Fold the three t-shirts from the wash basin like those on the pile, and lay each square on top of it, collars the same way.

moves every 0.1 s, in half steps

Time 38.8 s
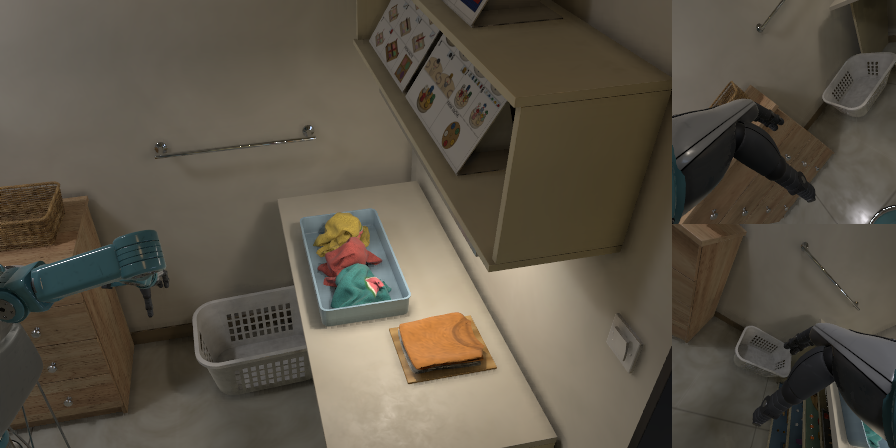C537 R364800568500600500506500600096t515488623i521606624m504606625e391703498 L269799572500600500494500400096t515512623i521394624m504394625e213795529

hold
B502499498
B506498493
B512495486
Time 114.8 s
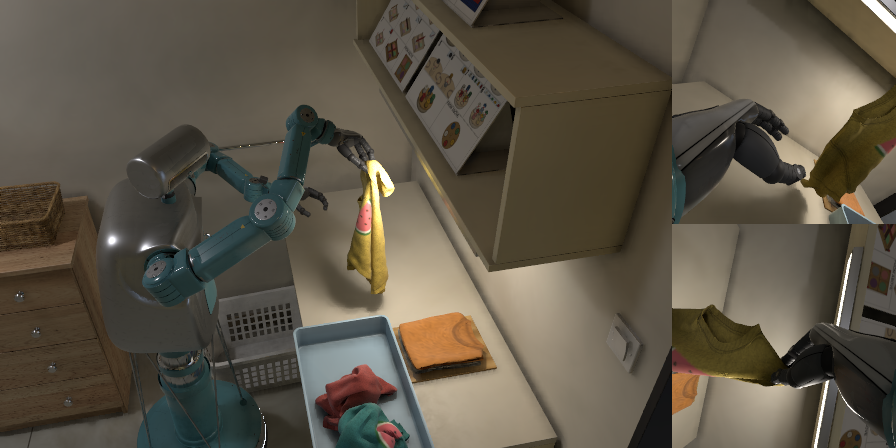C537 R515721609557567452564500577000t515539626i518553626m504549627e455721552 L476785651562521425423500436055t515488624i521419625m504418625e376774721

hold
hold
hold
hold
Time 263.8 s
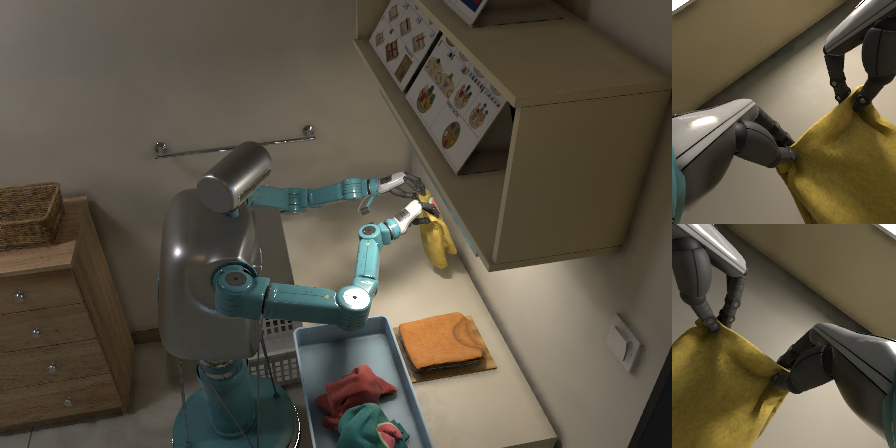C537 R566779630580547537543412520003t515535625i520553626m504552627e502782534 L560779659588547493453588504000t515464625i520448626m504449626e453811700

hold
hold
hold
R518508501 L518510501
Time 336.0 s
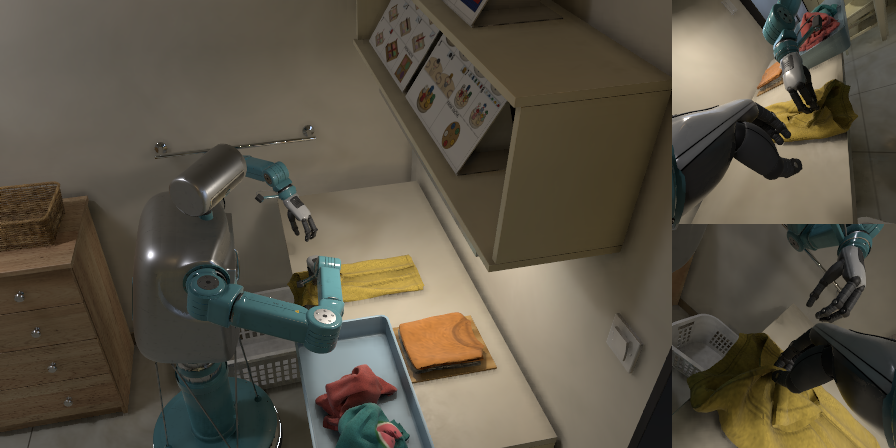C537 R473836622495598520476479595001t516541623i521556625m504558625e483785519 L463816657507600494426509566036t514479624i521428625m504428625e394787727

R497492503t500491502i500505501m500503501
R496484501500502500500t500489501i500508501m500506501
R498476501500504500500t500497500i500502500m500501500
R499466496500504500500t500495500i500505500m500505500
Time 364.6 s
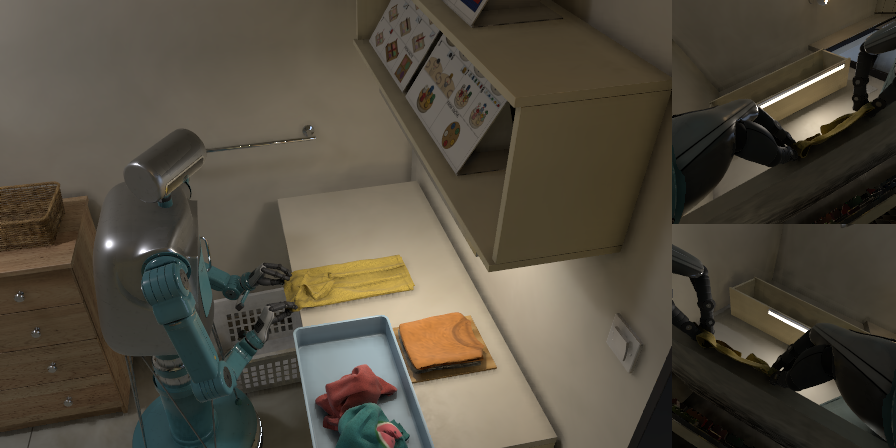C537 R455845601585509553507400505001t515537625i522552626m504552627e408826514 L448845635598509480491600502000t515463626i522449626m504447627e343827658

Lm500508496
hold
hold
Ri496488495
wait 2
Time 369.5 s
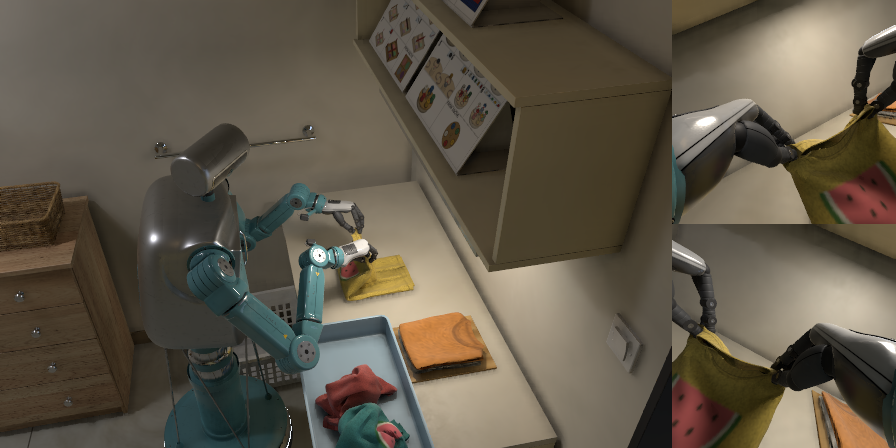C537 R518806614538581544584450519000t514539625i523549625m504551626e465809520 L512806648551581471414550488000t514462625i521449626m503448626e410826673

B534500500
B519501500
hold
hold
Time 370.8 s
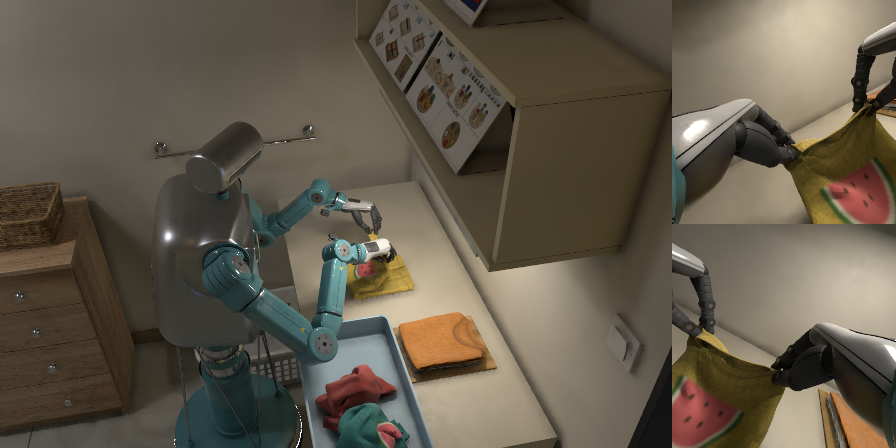C537 R530810617527587542591462520000t514539625i523549625m504551626e478807526 L524810652540586469408538487000t514462625i521449626m503448626e427824676

R534528510496500527500 L533530513495500526500
R531528507496500523500 L528532510496498521500
R526532507497500519500 L525534507497498519500
R525534507496500517500 L525534507497500519500e527482513
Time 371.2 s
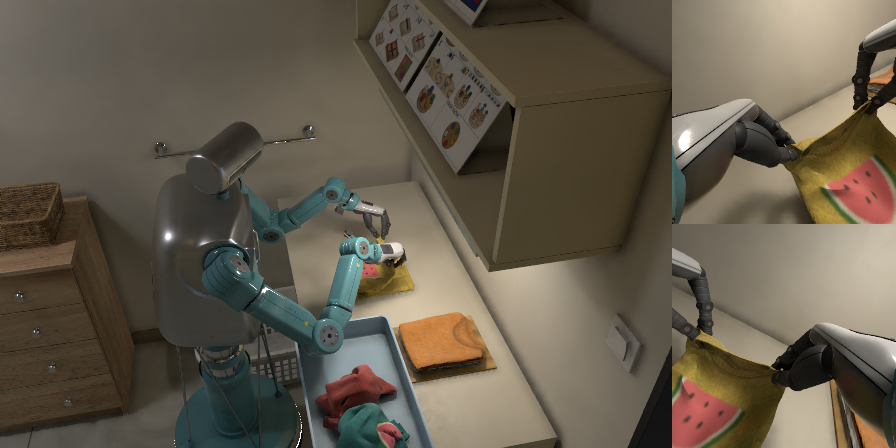C537 R536816619513591540595478520000t514539625i523549625m504551626e482804530 L529816654526590467404523486000t514462625i521449626m503448626e435820676

R524536506497500519500 L525536507497500519500e527478524
R524536506497500519500 L523538508497500519500
R521538504498500516500 L522538506498500516500
R519540505498500512500 L522538506499500513500
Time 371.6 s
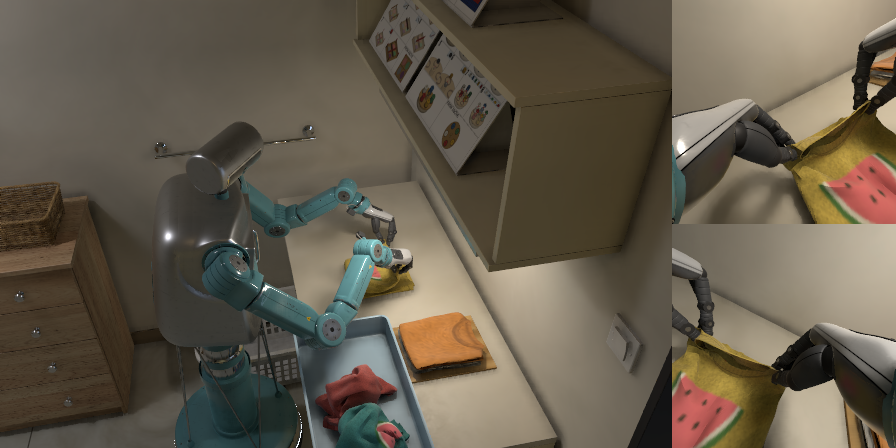C537 R540825620499593538597492521000t514539625i523549625m504551626e483802534 L534825655513593464401508485000t514462625i521449626m503448626e440817679

R519542503498500512500e504494511 L519542505498500512500
R515540505498500512500 L516542502497500510500
R510526503 L509528501
L503510501501500502500
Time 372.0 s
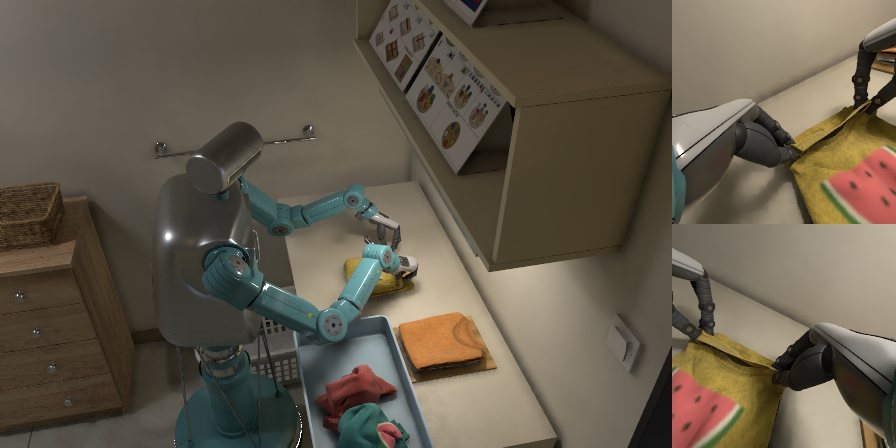C537 R543832621492593536598500521000t514539625i523549625m504552626e484801537 L537833656506593463401501486000t514462625i521449626m503448626e443816678

hold
hold
hold
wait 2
R497502499
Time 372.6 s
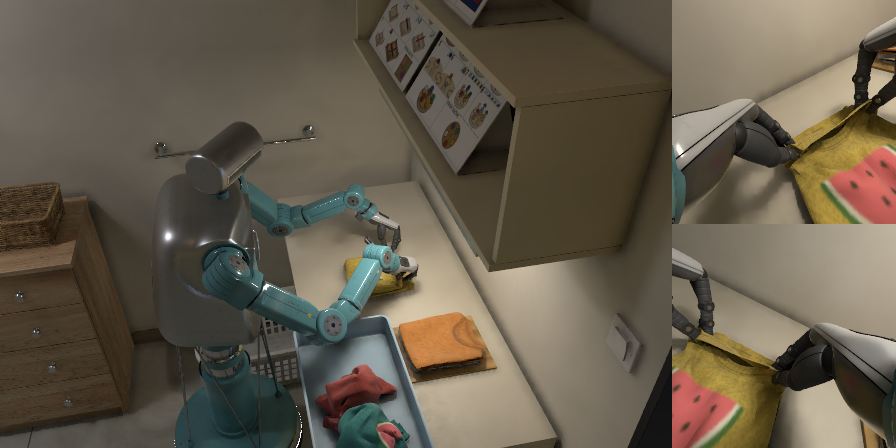C537 R543832621493593537598499521000t514539625i523549625m504552626e484801537 L537833656506593463401501486000t514462625i521449626m503448626e443815678

hold
hold
hold
R501504502490492497500 L502504499509508501500
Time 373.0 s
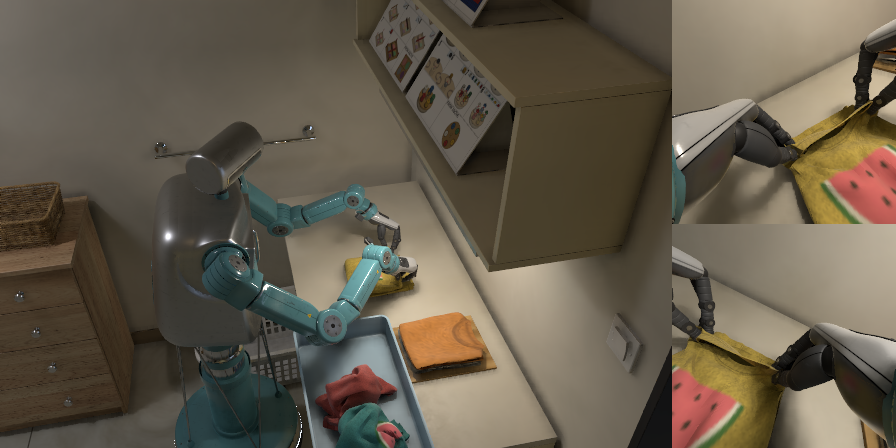C537 R543833621493593537598499521000t514539625i523549625m504552626e484802537 L537833656506593463401501486000t514462625i521449626m503448626e443815678

R501508504479482496500 L503508497520518503500
R500510506474478493500 L503510497527522502500
R500512504474478493500 L500510496527522502500
R497512503474478493500 L500510496527522502500
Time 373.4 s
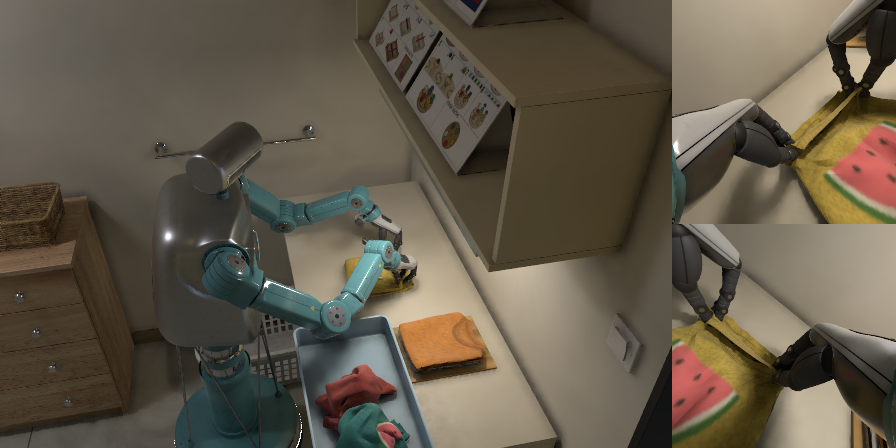C537 R543835621493598517593500536000t514539625i523549625m504551626e486798540 L537835655500598481400500502000t514462625i521449626m503448626e446813680

R497512503474478493500 L502510495527522502500
R497512503474478493500 L502510495527520502500
R499512503475478493500t503519493 L500510496525520503500i499513495
R499508503485486495500t502514495i497493497m501496498 L499508498t502486495i500508497m501503497
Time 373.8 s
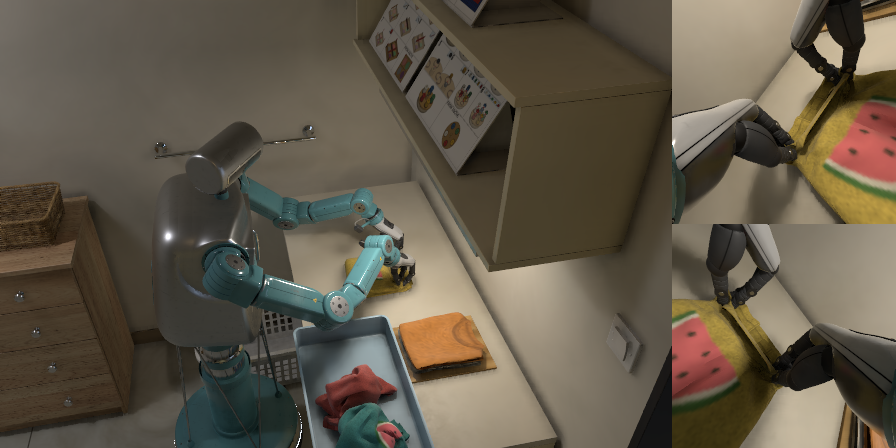C537 R543837621497600499586503550000t514539625i523549625m504551626e489794544 L537837655497600499401497516000t515462625i520449626m503449626e449810680

R498508501t502508498i498498499m501499499 L500506500505504502500t501492498i500503499m501500499
R499508498t501497499i499511501m500507499 L500506500t501503499i500492499m501492499
R499508498t502501499i499503499m500502499 L500506500t500499499i500497499m500498499
R499508498t502495499i499508499m500506499 L498508501t500505499i500492498m500493499
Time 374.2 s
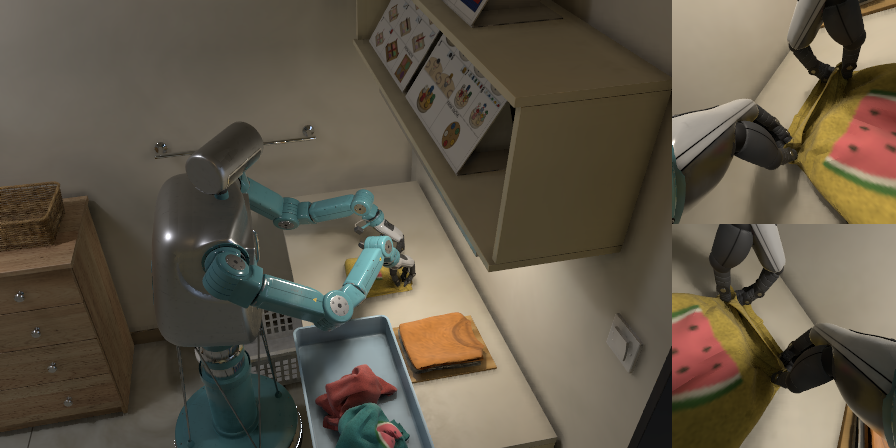C537 R543839621497600498586504551002t515538624i522556626m504556625e488794545 L537839655496600500401496516004t515463624i521444625m504444625e449810680

R498506501t501497500i499504499m500502500 L498506501t500503499i500495499m500498500
R498506501t501490500i499510499m500507500 L500506500t500509500i500489499m500493501
R498506501t500485500i499515498m500511500 Lt500511500i500488500m500489500
Rt500479499i499520498m500514500 L499502498t500513501i500488501m500486500
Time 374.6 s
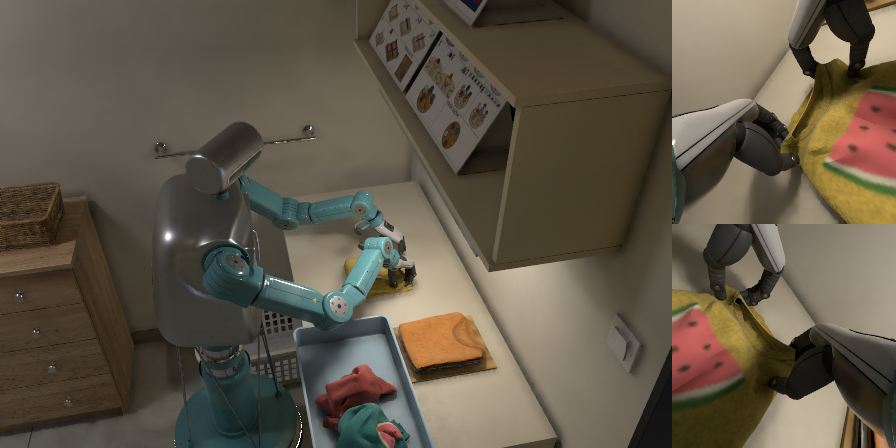C537 R542840621497600498586504551024t516528624i520568624m504565625e488795545 L537840655496600500401496516024t515472624i521432624m504434625e449810680

R500502500t500481499i500513500
Rt500485499i501503502
Ri501497502
Rt500506501i500499501m500499500 Lt500502500
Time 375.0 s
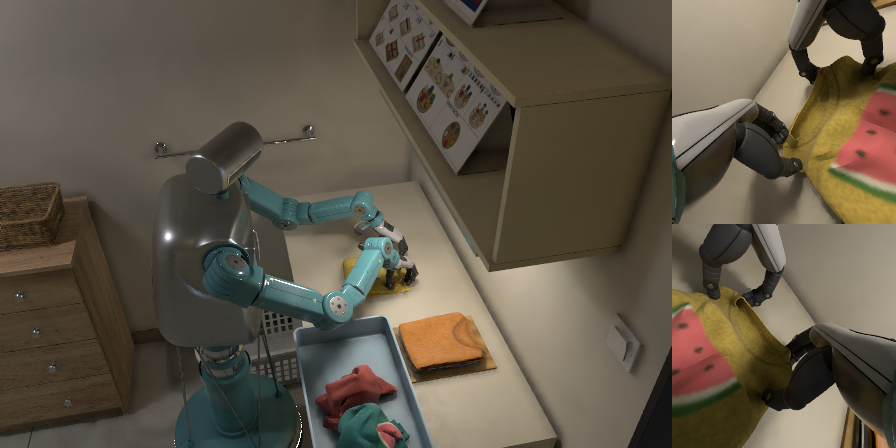C537 R542840621497600498586504551047t516511623i521575625m504573625e488795545 L537840655496600500401496516037t515479625i521427625m504427625e449810680

Rt500517500i500497500m500496500
Rt501523498i500494499m500494499
hold
Rt500511498i500495499m500496499
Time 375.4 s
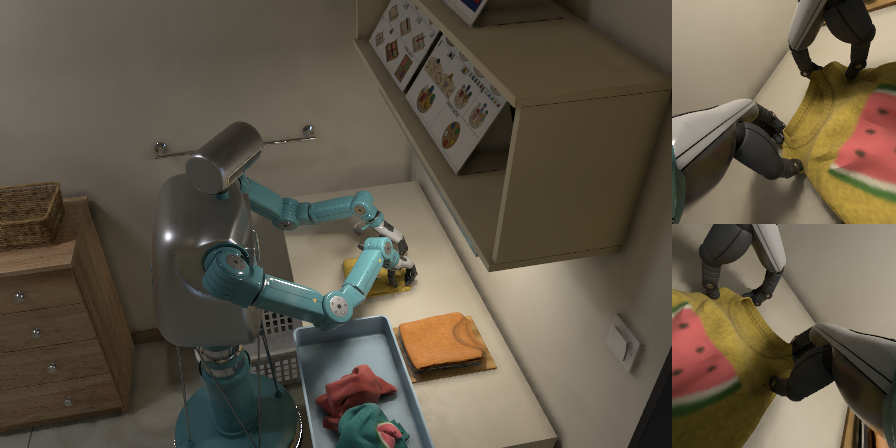C537 R542840621497600498586504551021t516533622i521570624m504567624e488795545 L537840655496600500401496516038t515480624i521427625m504426625e449810680

Rt500502500i500498500
Rt499497502i500501501
Rm500499501
Rt499496502
Rm500499501
Rm500498500
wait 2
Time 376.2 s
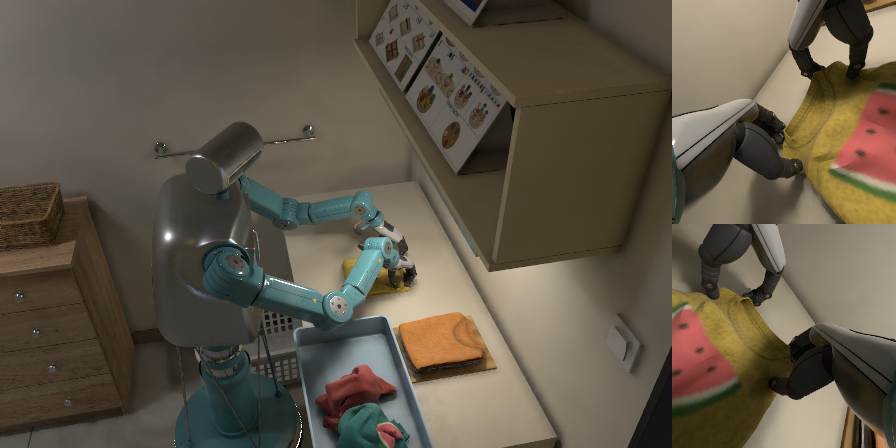C537 R542840621497600498586504551022t515530624i521570625m504564625e488795545 L537840655496600500401496516038t515480624i521427625m504426625e449810680

R495500498501500497500t500497500i500501500m500502500 L494502500500500496500
R490498496504500494500t500496500i500499500m500504500 L488502498500502494500t500501500i500499500m500499500
R485498495504500494500t500490500i500504500m500510500 L484502498499502492500
R488498496504500494500t500490500 L486500497500500494500
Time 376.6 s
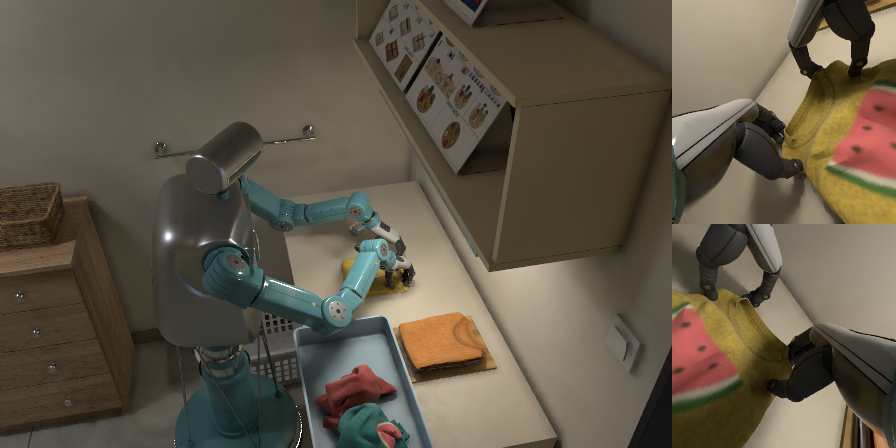C537 R540839620500600500586500551031t515525624i521572625m504570625e487797542 L535840655501600500401501517039t515480624i521426625m504426625e446812681

Rt500490500 L491502499500500496500
Rt500493500 Lt500502500
Rt500495501
hold
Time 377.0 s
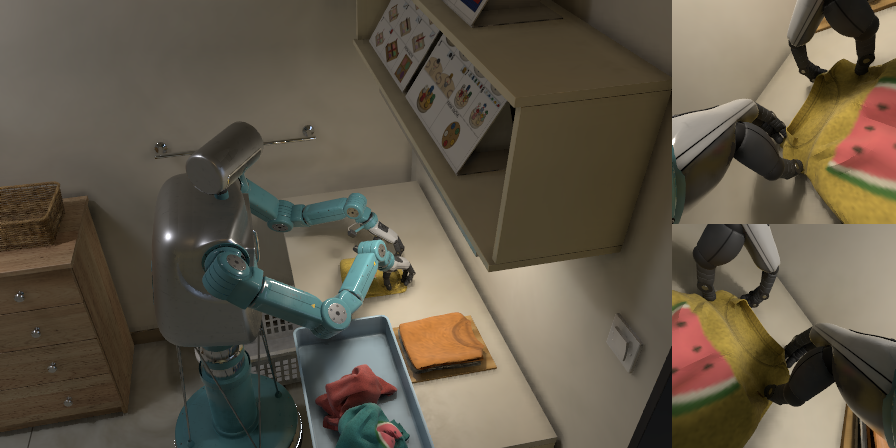C537 R540840620501600501586498551042t516517624i521574625m504574625e487797541 L534840655502600500401502517040t515481624i521426625m504426625e444813681

Rt499498501
R500502500
R500504500t499500500 L500502500
R498506501 L500506500
R498506501t499501500 L500508500
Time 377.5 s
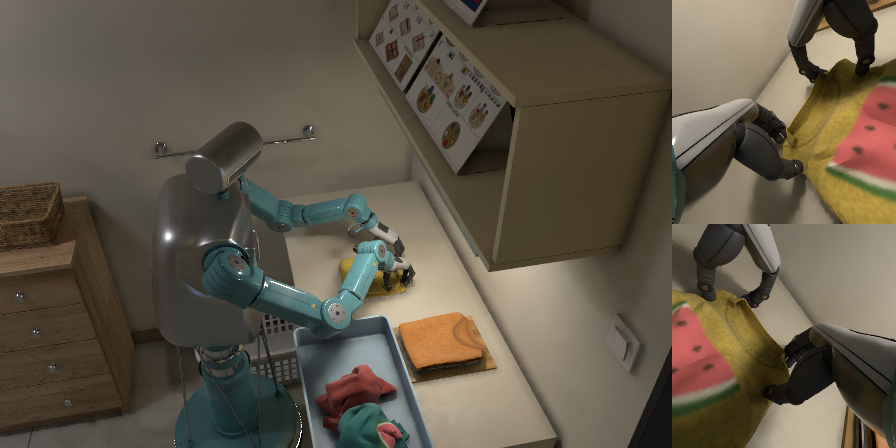C537 R540840620501600501586498551042t515517625i521574625m504574625e487798541 L534841655502600500401502517040t515481624i521426625m504426625e444814681

R500506500t499501500 L500506500
L498506501
Rt500501500 L498506501
R500506500t500502500 L500506500
Lt500499500
Rt501508499i500496500m500498500 L500506500t500493499i500504500m500502500
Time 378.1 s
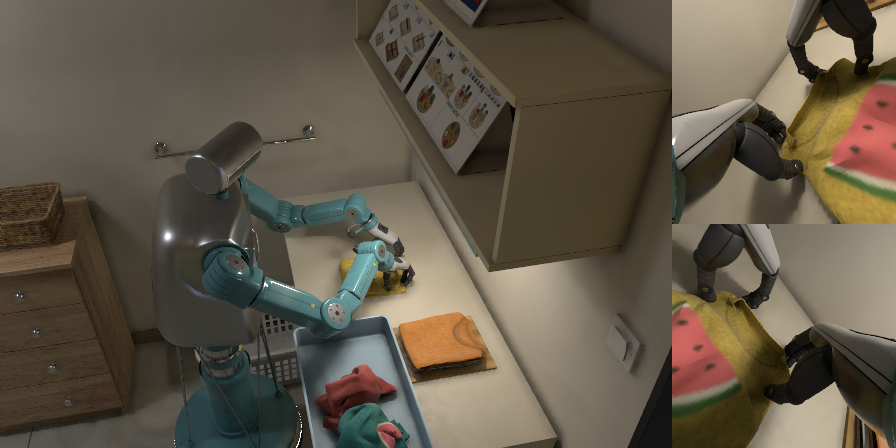C537 R540840620501600501586499551041t515518625i521574625m504574625e487798541 L534841655502600500401502517040t515481624i521426625m504426625e444814681

Rt501514498i500492499m500496500 Lt501486498i500508499m500504499
R502506499t502518496i500489498m500494499 Lt501483497i500511498m500506499
Rt501516497i500490498m500494499 L501506502t501485497i500510498m500506499
Rt501512497i500492498m500494499 Lt501489497i500508498m500505499
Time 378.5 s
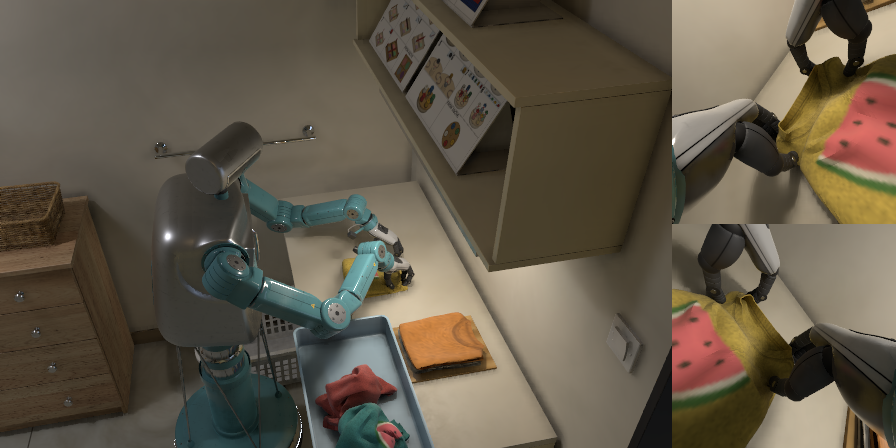C537 R540841620501600501586499551018t516533622i521564624m504568624e486798541 L534842655502600500402502517018t516466622i521435624m504431624e443814681

R500504500 Li500506499m500505499
R500504500t500503500i500497500m500497500 L500504500t500499500i500503500m500503500
R500504500t499499501i500500501 L500504500t500503502i500500501m500501501
R500506500t499497502 L500506500t499504502i500499501
Rt499496502i500501501m500499501 Lt499505502i500498501
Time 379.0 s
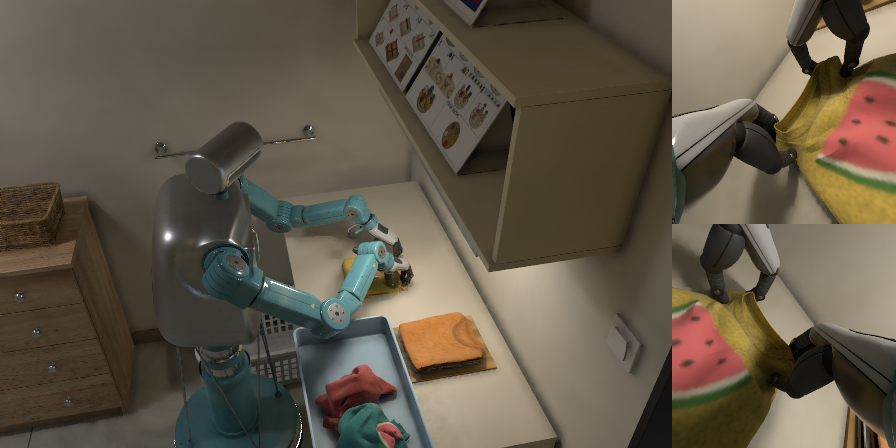C537 R540841620502600501586498551012t516536622i521562624m504564625e486798541 L534842655503600500402502517012t516464622i521438624m504435624e443814681

Rt499496502 Lm500501501
Ri500501501
Rt499494501i500502500m500501500 Lt500506502i500497501m500500501
Rt499496501i500501500m500499500
Rt500501500i500497499m500498499 Lt500498500i500501500m500502499
Rt500507499i500494499m500496499 Lt501491498i500505499m500504499
Rt501511497i500491498m500495499 L500506500t501487496i500507498m500505498
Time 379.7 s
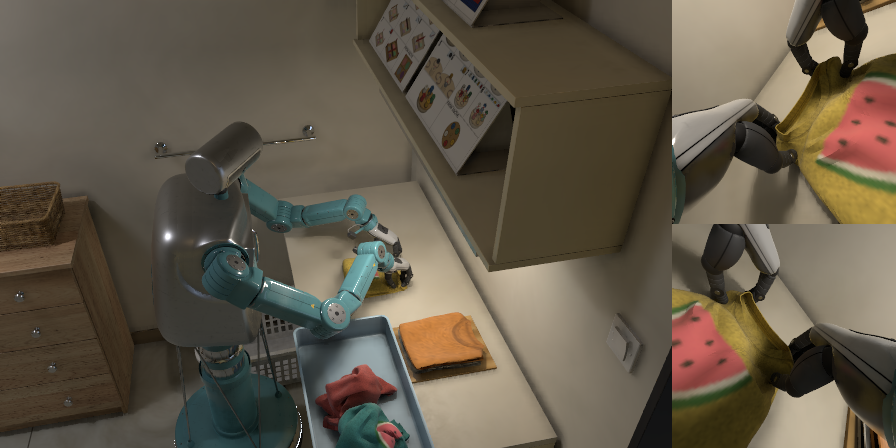C537 R540841620501600501586498551008t516538622i521560624m504562624e486798541 L534842655502600500402502517009t516463622i521439624m504437625e443814681

Rm500496499 Li500507498m500505498
Rt501510497i499493498m500496499 Lt501491497i499506498m500504499
hold
Ri499493498 L500506500
Rt501510497m500496499 Lt501493498i500506499m500504499
Ri500492498 Lt501492498
Li500507498
Rt501511496i500491497 Lt501491497i500507498m501504499
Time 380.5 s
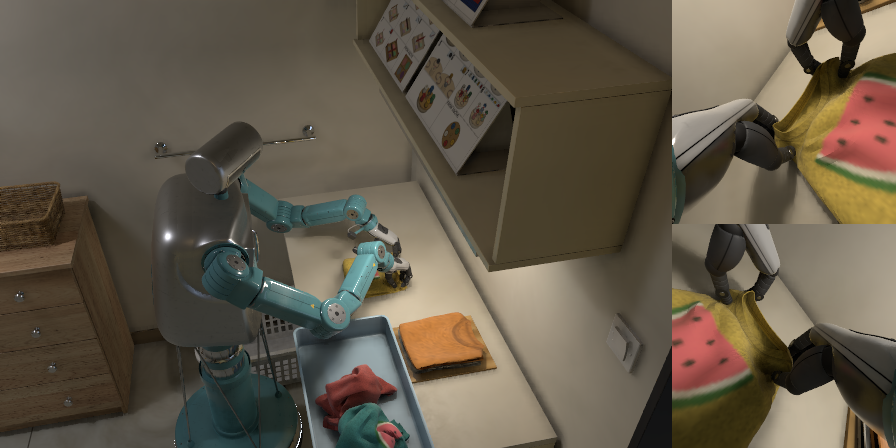C537 R540841620501600501586498551004t516540622i521559625m504559624e486798541 L534842655503600500402503517002t516458622i521442624m504440624e443814681

Rm500495498 Li500508498
Lm500505499
L500508500t501490496m500505498
Li499508497
hold
L498506501
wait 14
R499494498499500498500 L497492499
R499480496499500496500 L496478500502498499500
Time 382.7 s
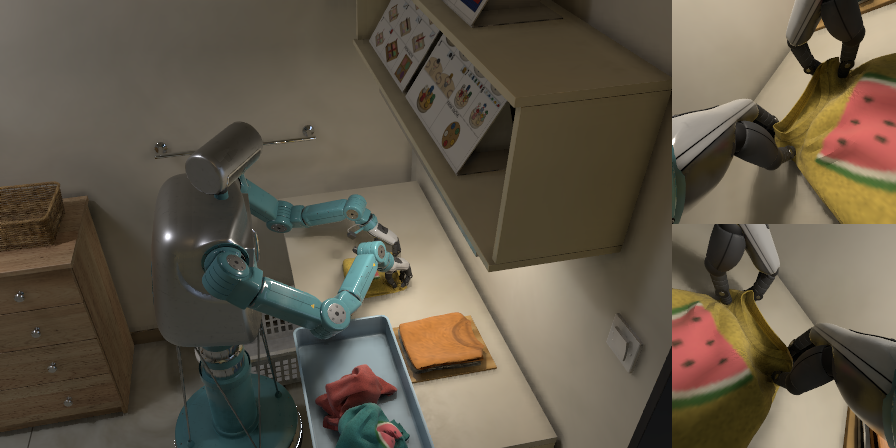C537 R540840620502600501586498551003t516540622i521559625m504558624e486798541 L534841655502600500402502517001t516458622i521442624m504442624e443814681

R499470496500500494500 L496466500501498497500
R497464499500500494500m501496499 L495462498502500495500
R494464500501500493500 L495464498501500493500
R492466501501500491500 L493466499501500491500
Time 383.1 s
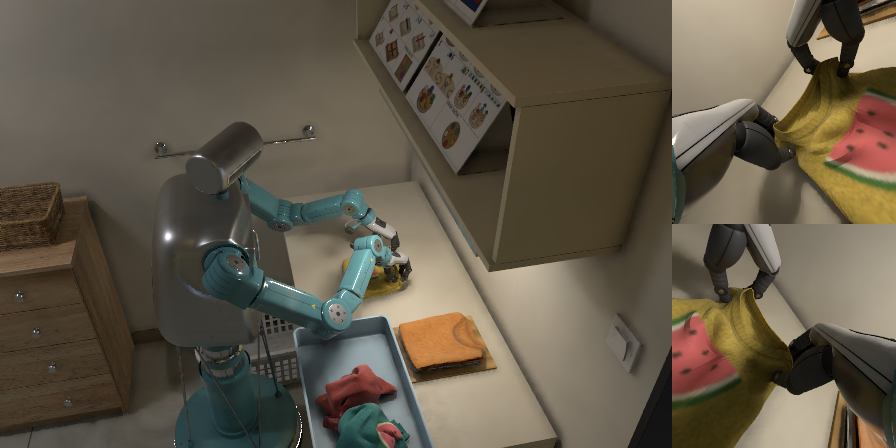C537 R539834620506600501586495551003t516540623i521558625m504558625e487797540 L533835654505600501401505517001t516458622i521442624m504443624e443813682

R489468500503500490500 L490466497503500490500
R489468500502500488500 L488466498503500490500
R488470498503500490500 L490468497503500490500
R488468498501500491500 L491468499503500490500
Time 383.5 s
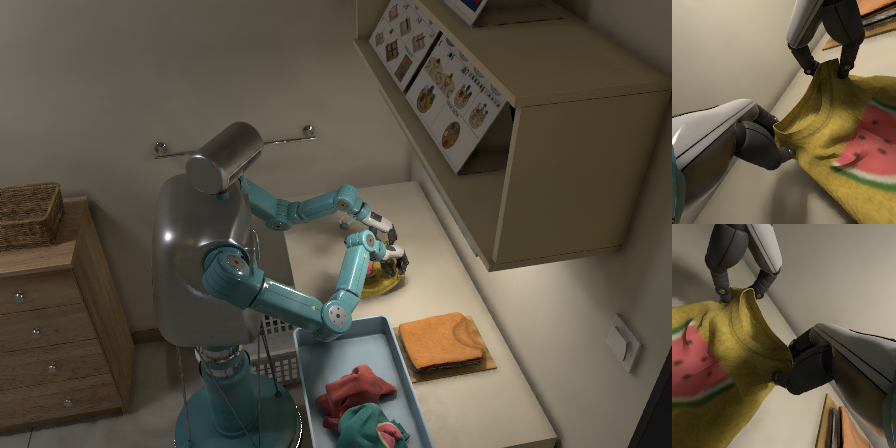C537 R537827620513599502585487550003t516540623i521558625m504558625e487797537 L531828654512599503402512516001t516458622i521442624m504443624e442814684

R488468498501500491500 L488470498502500488500
R489468500502500488500 L488472498501500491500
R494482500 L493482499500500496500
R498494501 L498492501501500497500
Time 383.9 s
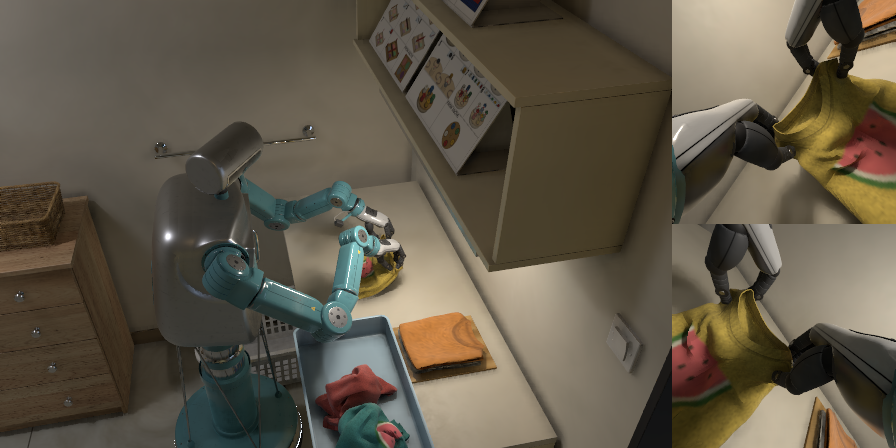C537 R535821620521598504584480550003t516540622i521558625m504558625e488796536 L529821654519598504403518517001t516458622i521442624m504443624e441814685

hold
hold
hold
hold
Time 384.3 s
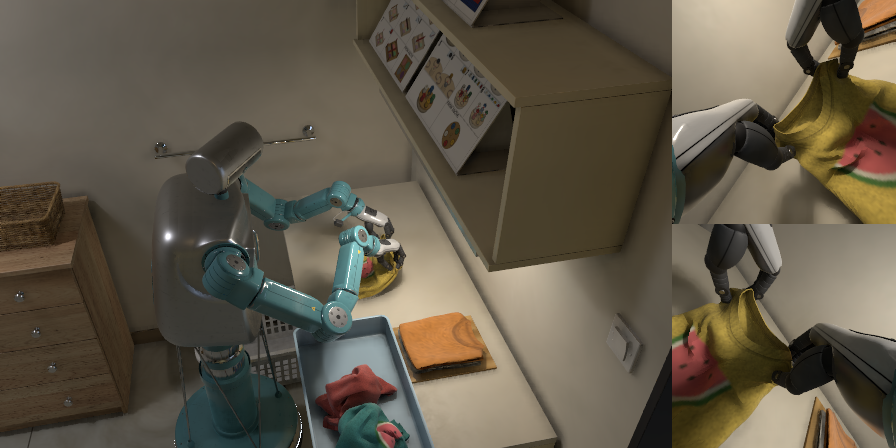C537 R535821620521598503584481550003t516540622i521558625m504558625e488796536 L529821654520598504403519517001t516458622i521442624m504443624e440814685

hold
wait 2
R495480498500500496500 L495482498500500496500
R490462497501500493500e508486493 L490462497501500491500
R488452496503500490500 L487452499501500491500
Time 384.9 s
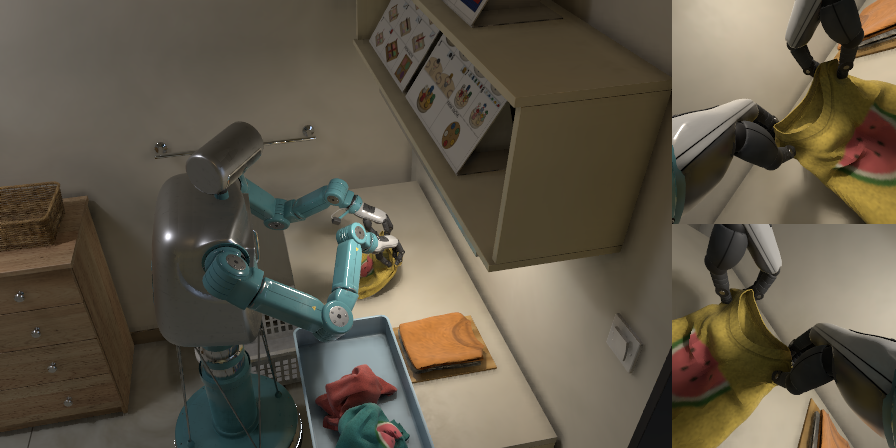C537 R534817619523597504584478550003t516540622i521558625m504558625e488795536 L528817654523597504404522517001t516458622i521442624m504443624e440814685

R490454496503500490500 L487452501501500491500
R490456496501500491500 L488454498503500490500
R488456496501500491500 L488454498503500490500
R488456496503500490500 L488454496503502490500
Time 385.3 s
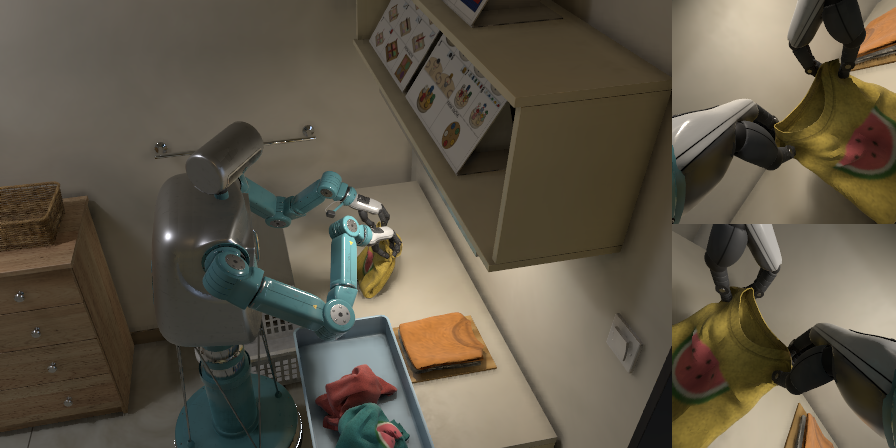C537 R532807619530595505582472550003t516540622i521558625m504558625e490793535 L526807653530595506406528517000t516458622i521442624m504443624e441813686

R490454496503500490500 L488452498503500490500
R490452497503500490500 L491452499502500488500
R492452497502500488500t501511496 L494454500502500488500
R494452500502500488500 L494454500502500488500
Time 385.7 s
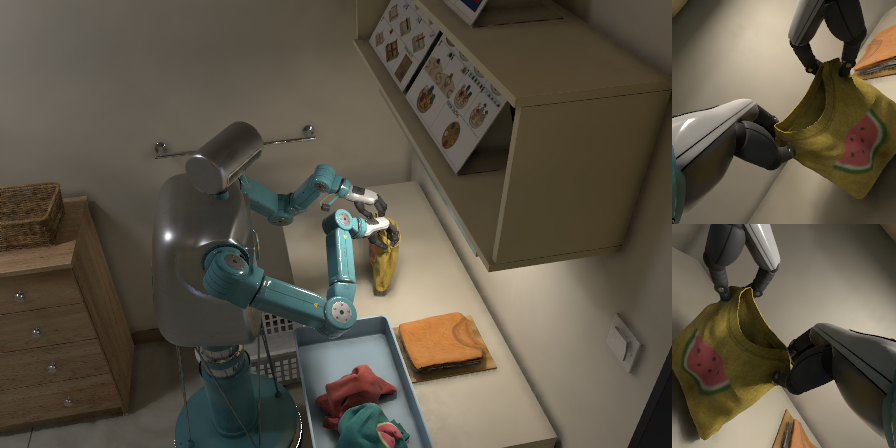C537 R530796618538592507579464549003t516540622i521558625m504558625e491790535 L524796653538592507409536518000t516458622i521442624m504443624e443811687

R494450500502500488500e513476506 L495452498502500488500
R494450500502500488500 L496452500502500488500
R496452500502500488500 L496452500502500488500
R494452500502500488500i500491497 L495450498502500488500
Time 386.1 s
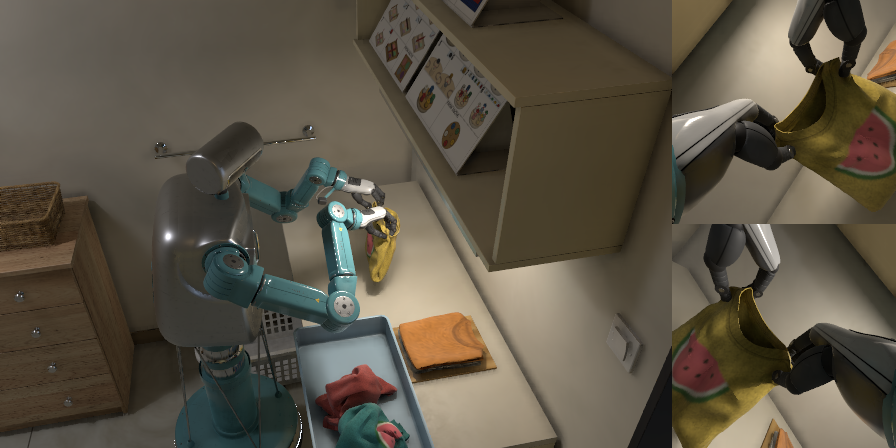C537 R530787618545589509576457549003t516541622i521558625m504558625e493786536 L524787653545589508412543518000t516458622i521442624m504443624e446809688

R495456498502500488500 L494454496503500490500
R497472497 L495470498501500493500
Rt501511496
Rm500495498
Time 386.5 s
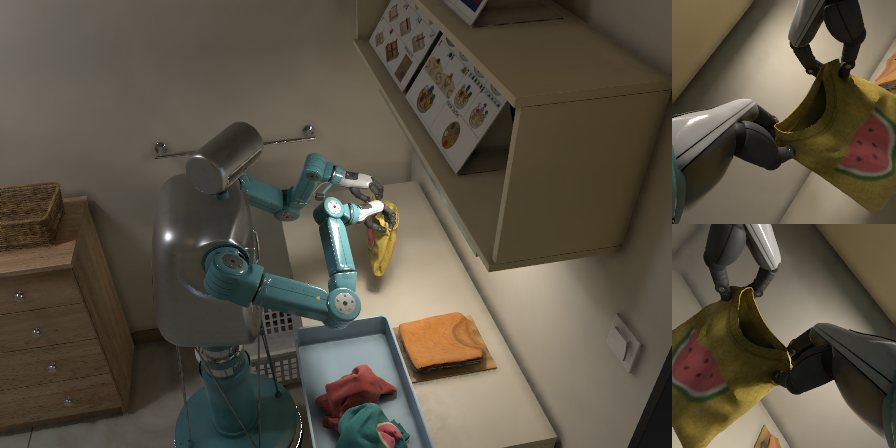C537 R529781618549587509574453549003t516541622i522558625m504559625e494784536 L523780653550586509414547519000t516458622i521442624m504443624e449807687

hold
hold
hold
hold
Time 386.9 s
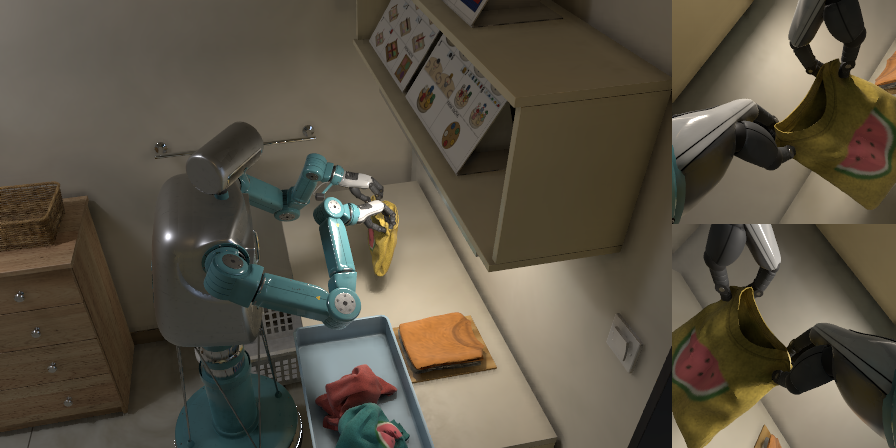C537 R529781618549587509574453549003t516541622i522558625m504558625e494784536 L523781653549586509414547519000t516458622i521442624m504443624e449807688

hold
hold
hold
hold
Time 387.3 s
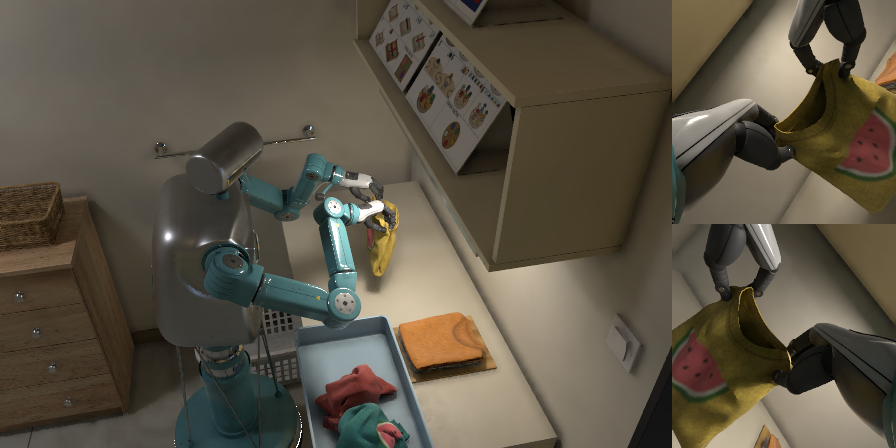C537 R529781618549587509574453549003t516541622i522558625m504558625e494784536 L523781653549586509414547519000t516458622i521442624m504443624e449807688

hold
hold
hold
B499497500
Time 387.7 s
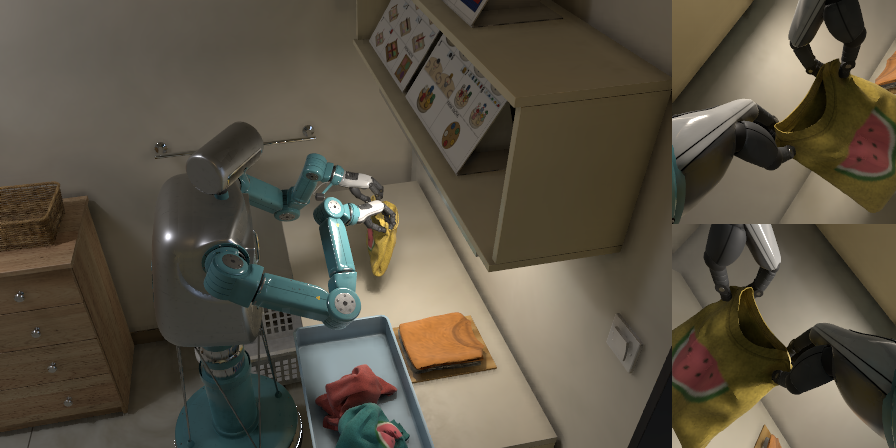C537 R529781618549587509574453549003t516541622i522558625m504558625e494784536 L523781653549586509414547519000t516458622i521442624m504443624e449807688

B499489500
R499498498 B500478500
B500467500
B499458500
